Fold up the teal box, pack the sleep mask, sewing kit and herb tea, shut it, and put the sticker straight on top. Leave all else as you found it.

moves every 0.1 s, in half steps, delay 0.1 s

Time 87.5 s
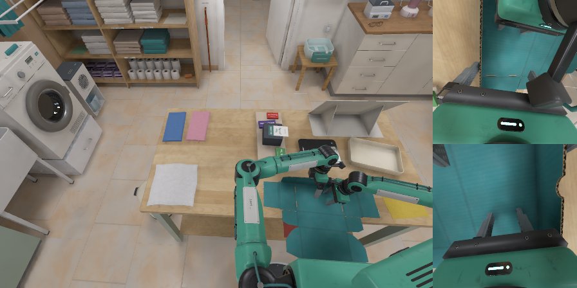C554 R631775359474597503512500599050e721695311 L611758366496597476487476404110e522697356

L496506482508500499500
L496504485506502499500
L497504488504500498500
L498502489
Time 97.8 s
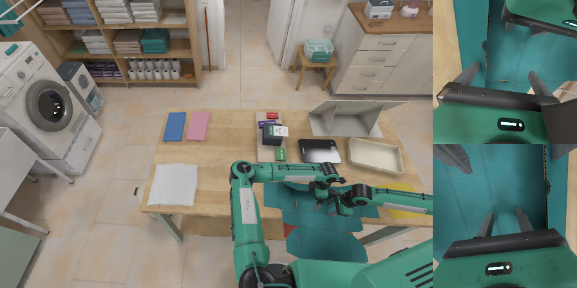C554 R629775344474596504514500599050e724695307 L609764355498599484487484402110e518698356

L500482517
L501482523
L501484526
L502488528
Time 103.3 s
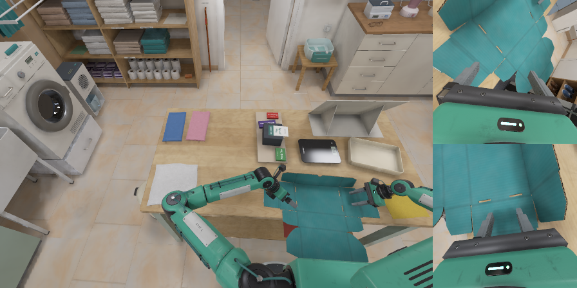C554 R662772358438578509514500599050e739695279 L571750349563577491543455422110e447706321

R511512515 L476526448475484480500
R504508505 L479528448474484478500
R500502500 L478526449474484478500
R500504497 L476526448475484480500
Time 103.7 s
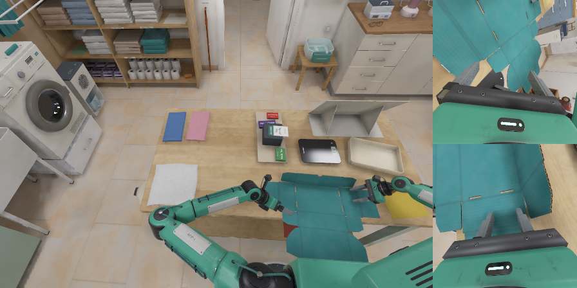C554 R664774361436576509513500599050e738696280 L566756338575564487544435438110e439709308

L476526448476484478500
R500508497 L478526449476484478500
L478526452475484480500
R498510496 L478526452475486480500
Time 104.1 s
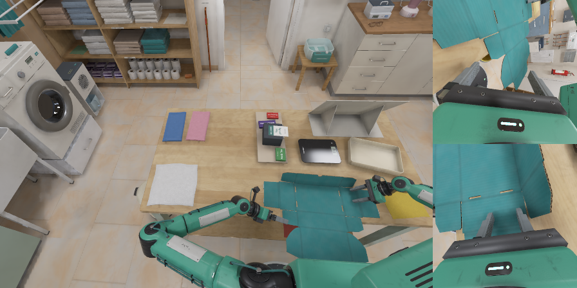C554 R664775361436576509514500599050e738696280 L561762327586549486539419456110e433711294

R498512496 L479526450474484478500
R498514496 L478528449474484478500
L476526451475484480500
L480528453476486478500
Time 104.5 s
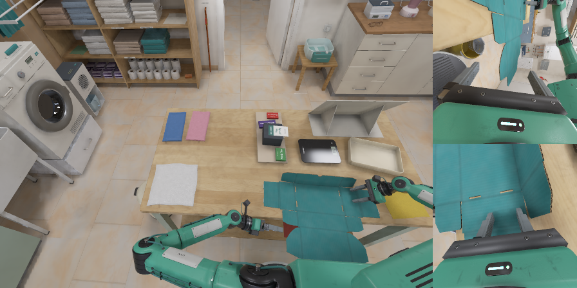C554 R664775361436576509514500599050e738696280 L556768317594533489529407477110e429713282

L497538460480492473500
L514550471485500467500e528588458
L520556475489502465500e544610450
L519560477490504466500e554612443
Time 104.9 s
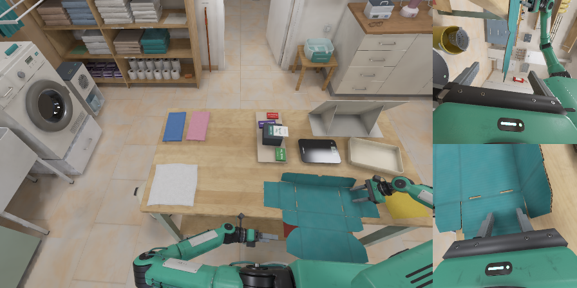C554 R664775361436576509514500599050e738696280 L556777309599511489510401491110e434728272

L519560474489504467500e564608443
L519556477488504469500e569598446
L513534485493502480500e547560465
L506512495
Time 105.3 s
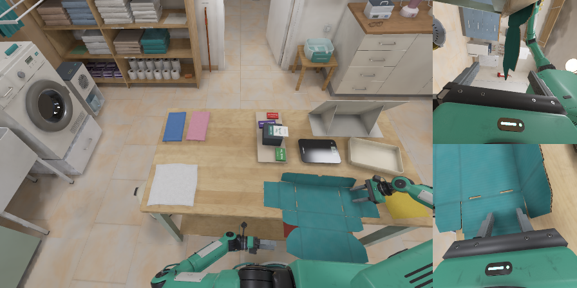C554 R664775361436576509514500599050e738696280 L560789305598486487486401500110e446747261

hold
hold
L511520491497502488500e534536480
R498516496 L529540481494502478500e572572459
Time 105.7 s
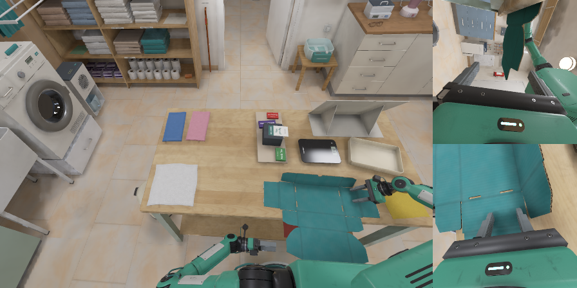C554 R664775361436576509514500599050e738696280 L560790304598484487484401500110e449750259

L561538478495502484500e590580447
R498518496 L587522482496500495500e584564460
L601514484
L601512484
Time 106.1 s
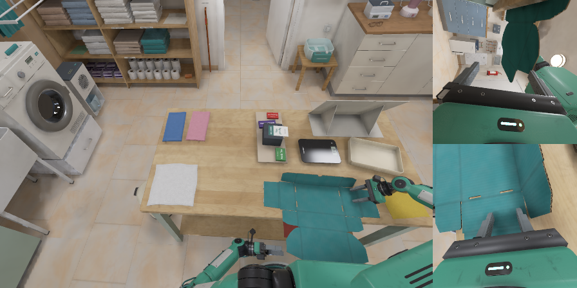C554 R664775361436576509514500599050e738696280 L574797300596474487474403504110e467765251

L601510487
L601508487e563534509
L601504487e563530511
L601500487e565528510
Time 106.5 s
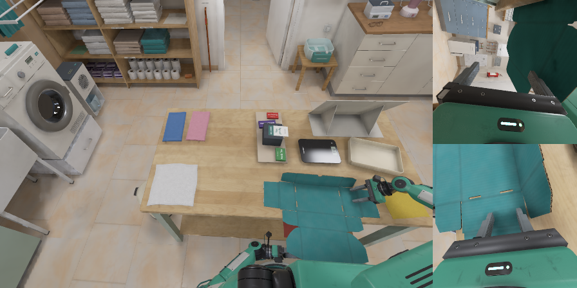C554 R664775361436576509514500599050e738696280 L596799297596474487474403504110e481772252

L599496486e566526508
L598498487e567524509
L600496489e572522510
L594496487e570518509
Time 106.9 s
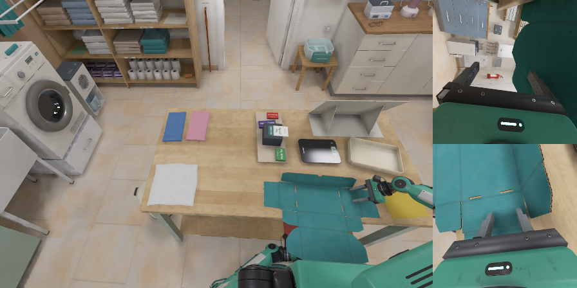C554 R664775361435576509514500599050e738696280 L617799294596474487474403504110e496777254

L559496491
L520498497
hold
hold
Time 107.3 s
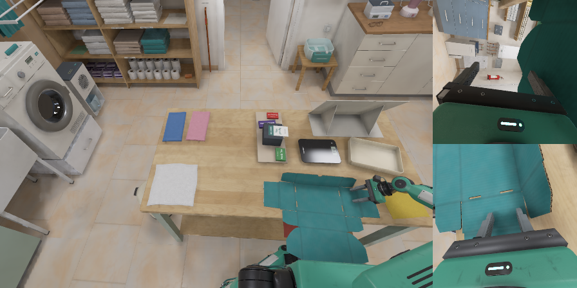C554 R664775361435576509514500599050e738696280 L628798293596474487474403504110e501779255

hold
L499484502506500499500
L499468502
L497462498496500499500
